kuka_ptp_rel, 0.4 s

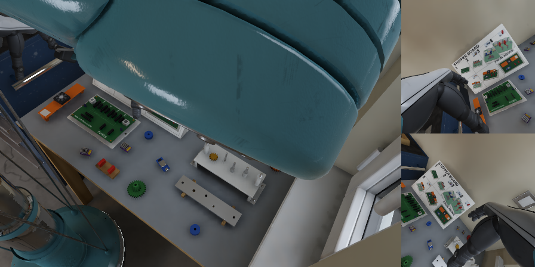R joints -24 83 -30 133 -1 -46 85, 268 -343 374, 0 0 -100, 100 0 0, 96, tips 15 -12 123, 21 106 124, 4 106 125. L joints 16 8 -75 105 -18 -91 74, 284 -31 328, 0 0 -100, -100 0 0, 96, tips 15 12 123, 21 -106 124, 4 -106 125. Torso joints 686. Base. Camera -68 -553 786, 56 16 -81, 37 -93 7

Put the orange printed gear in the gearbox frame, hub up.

R: PTP_REL {A1 0.01, A2 0.08, A3 0.02, A4 -0.18, A5 0.06, A6 0.25, A7 0.05}
L: PTP_REL {A1 0.05, A2 -0.16, A3 0.01, A4 -0.20, A5 0.03, A6 0.00, A7 -0.03}
SET_base({forward 17.0, left -8.4, turn_left 3.83})
